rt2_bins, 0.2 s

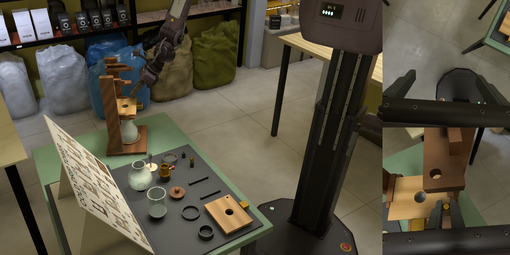R 324 -690 197, 45 -46 -77, -71 -70 0, 12. L 254 198 255, 34 -1 -94, 0 -100 1, 110. Base. Camera 1144 289 866, -64 -53 -56, -63 77 0

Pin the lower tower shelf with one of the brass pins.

0 129 128 126 128 128 128 254 128 128 128 128 128 128 0 128 128 128
